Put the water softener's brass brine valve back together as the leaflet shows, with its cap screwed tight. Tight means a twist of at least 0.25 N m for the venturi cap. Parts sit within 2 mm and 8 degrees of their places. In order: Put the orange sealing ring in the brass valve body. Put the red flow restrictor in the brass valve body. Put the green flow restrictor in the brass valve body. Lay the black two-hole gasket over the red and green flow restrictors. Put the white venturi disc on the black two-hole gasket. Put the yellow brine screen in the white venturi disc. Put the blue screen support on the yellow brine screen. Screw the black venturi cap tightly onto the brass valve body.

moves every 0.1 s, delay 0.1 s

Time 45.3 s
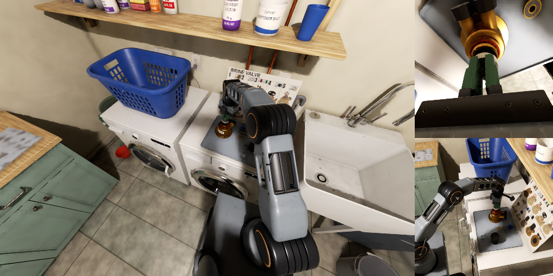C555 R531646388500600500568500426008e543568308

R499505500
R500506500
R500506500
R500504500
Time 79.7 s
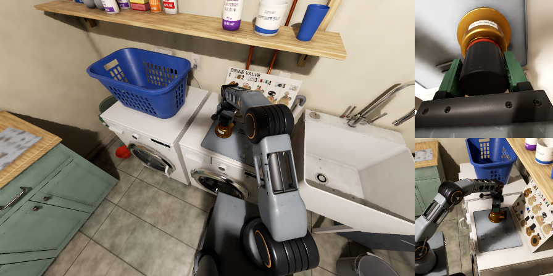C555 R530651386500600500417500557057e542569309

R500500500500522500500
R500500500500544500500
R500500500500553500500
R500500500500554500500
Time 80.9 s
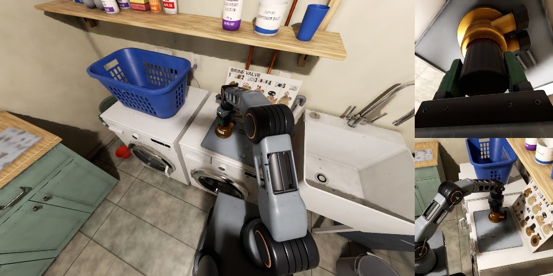C555 R529651386500600500587500550056e542569309

R500500501500554500500
R500500501500553500500
R500500501500553500500
R500500501500554500500
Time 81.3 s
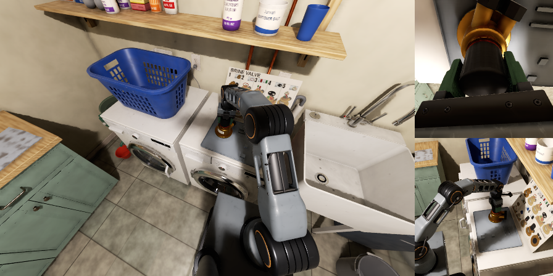C555 R529651386500600500596500473056e542569309

R500499501500554500500
R500499500500554500500
R500499500500554500500
R500500500500554500500
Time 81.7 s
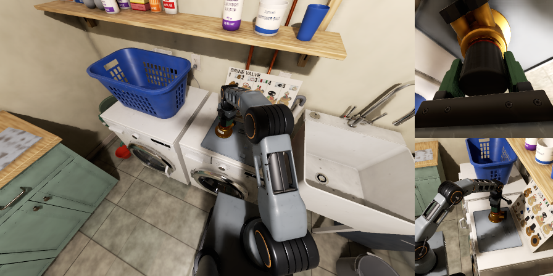C555 R529651386500600500547500412056e542569308

R500500501500553500500
R500499501500553500500
R500500501500554500500
R500500501500554500500
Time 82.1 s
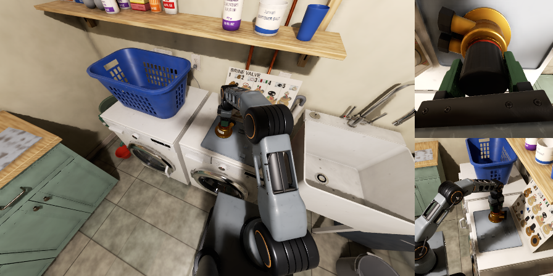C555 R529651387500600500470500405056e542569309

R500500501500554500500
R500500500500551500514
R500500500500535500509
R500500500500518500500
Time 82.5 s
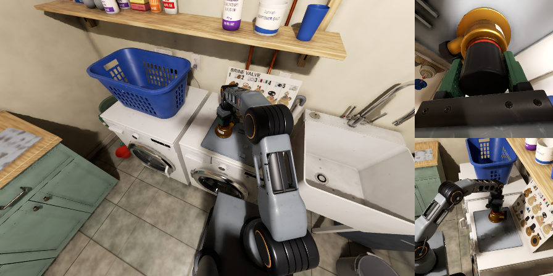C555 R530651386500600500413500451057e542569309

R500500500500507500500
hold
hold
R500500500500496500500
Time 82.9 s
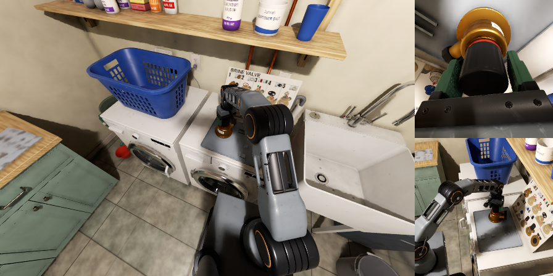C555 R530651387500600500408500460065e542569309

R500500500500478500500
R500500500500458500500
R500500500500448500500
R500500500500446500500
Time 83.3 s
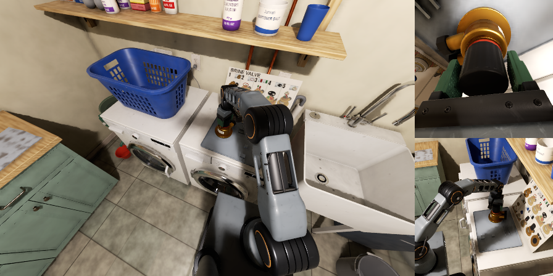C555 R530651387500600500432500426065e542569309

R500500500500446500500
R500499500500446500500
R500499500500446500500
R500500500500446500500
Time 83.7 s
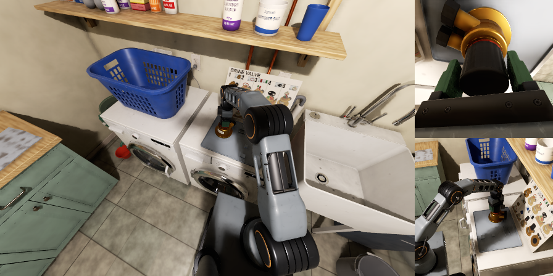C555 R529651387500600500506500400065e542569309

R501500500500446500500
R501500500500446500500
R501500500499447500500
R500500499499447500500
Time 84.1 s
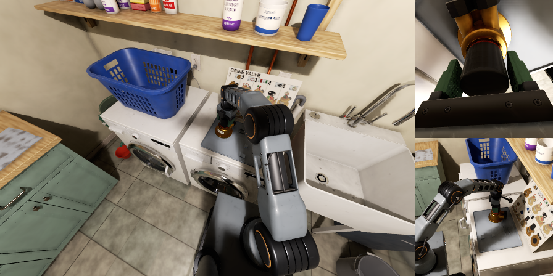C555 R529651386500600500576500435065e542569309

R500500500500446500500
R500499500500446500500
R500499500500446500500
R500500500500446500500
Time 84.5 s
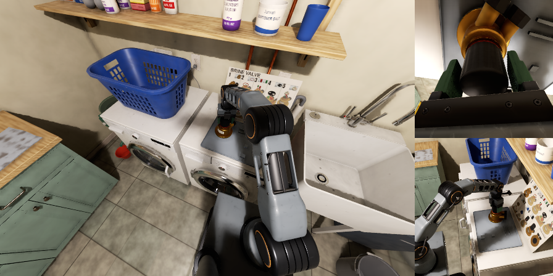C555 R529651386500600500600500510065e542569309

R500500500500446500500
R500500500500447500500
R500500500500447500500
R501500500500446500500
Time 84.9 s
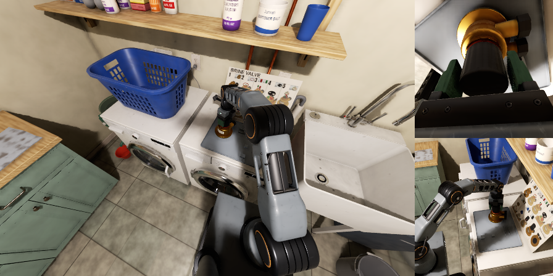C555 R529651386500600500562500578065e542569309

R501500500500446500500
R500500500500446500500
R500500500500446500500
R500500500500446500485
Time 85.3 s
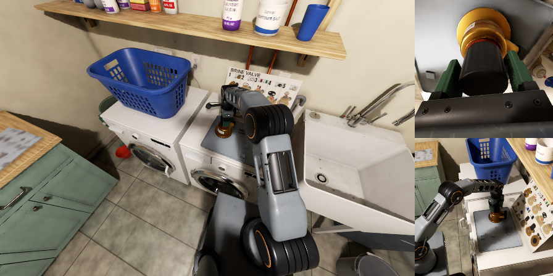C555 R530651386500600500487500599065e542569309

R500500500500447500500
R500500500500450500500
R500500500500468500500
hold
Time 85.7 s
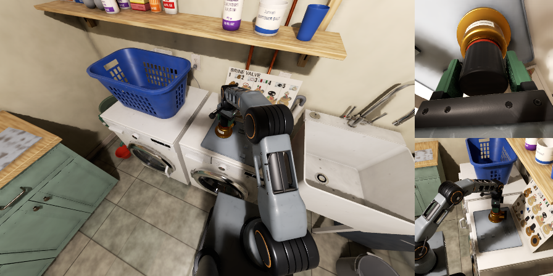C555 R530651386500600500423500564058e542569309

hold
hold
hold
R500499500500500500490
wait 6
R500498500500522500500
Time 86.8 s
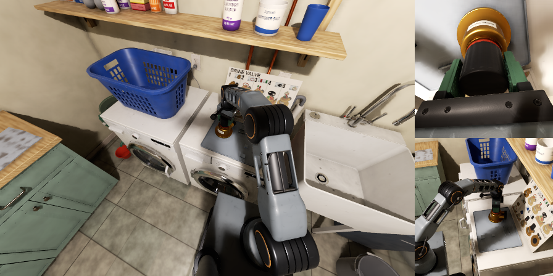C555 R530651386500600500421500561056e542569309

R500498500500544500500
R500498500500552500500
R500499500500553500500
R500499500500553500500
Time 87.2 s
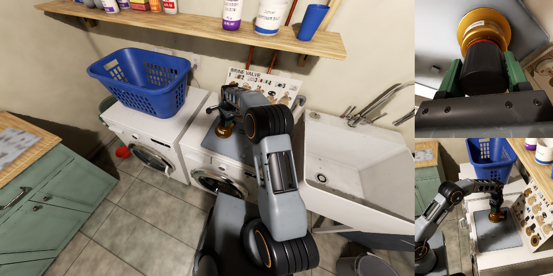C555 R530651386500600500470500595056e542569309

R500499500500553500500
R500499500500553500500
R501498500500553500500
R500499501500553500500
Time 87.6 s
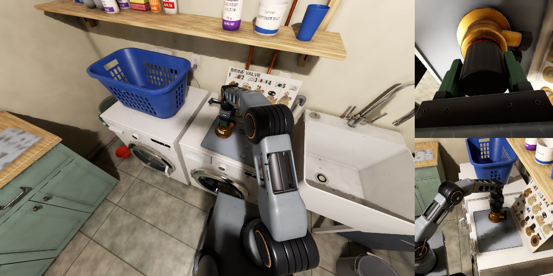C555 R530651386500600500547500588056e542569309

R500499501500553500500
R500499500500553500500
R500499500500553500500
R500499500500553500500
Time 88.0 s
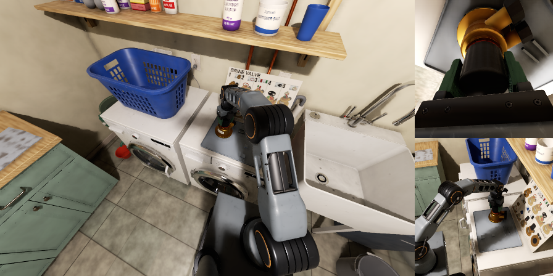C555 R529652386500600500596500529056e542569309

R500499500500554500500
R500498500500554500500
R500498500500553500500
R500498500500553500500
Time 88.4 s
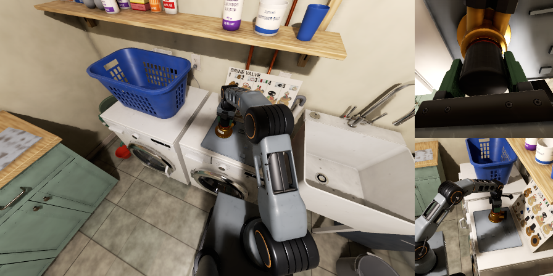C555 R529652386500600500588500452056e542569308

R500498500500553500500
R500499500500553500500
R500499500500553500500
R500499500500553500500
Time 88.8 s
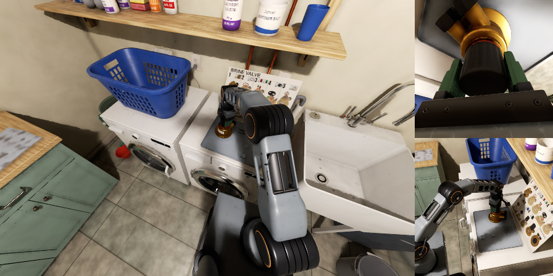C555 R529652386500600500528500404056e542569309

R500499500500553500500
R500499500500553500500
R500499500500553500500
R500499500500553500500
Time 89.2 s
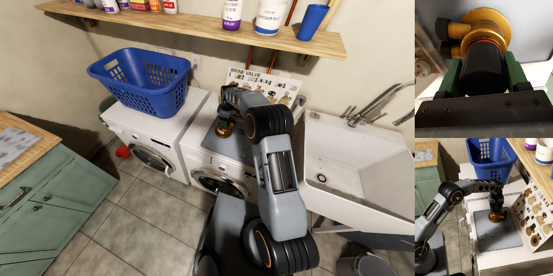C555 R530652386500600500451500413056e542569309

R500499500500550500514
R500499500500535500509
R500499500500518500500
R500499500500507500500
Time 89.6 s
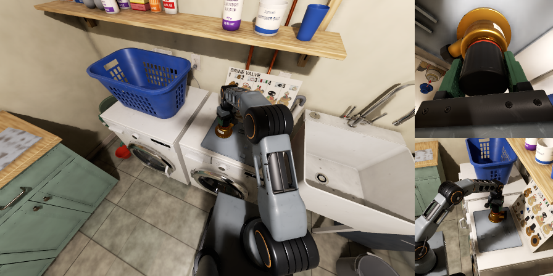C555 R530652386500600500410500456056e542569309

hold
hold
R500500500500496500500
R500500500500478500500
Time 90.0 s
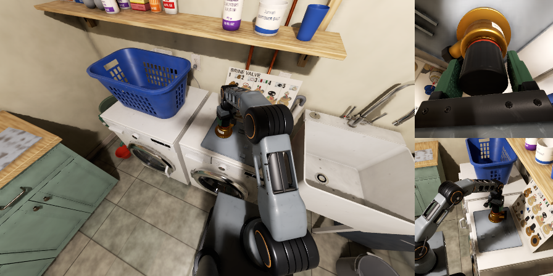C555 R530651387500600500409500459065e542569309

R500500500500459500500
R500500500500449500500
R501500500500447500500
R501500500500447500500
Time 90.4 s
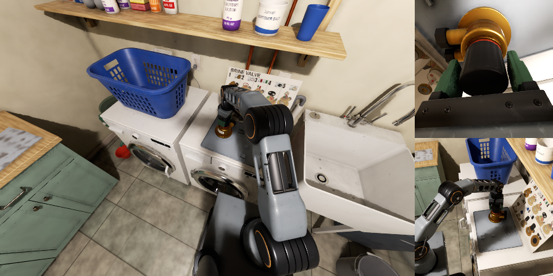C555 R530651387500600500448500415065e542569309

R500499500500447500500
R500499500500447500500
R500500500500448500500
R501500500500448500500
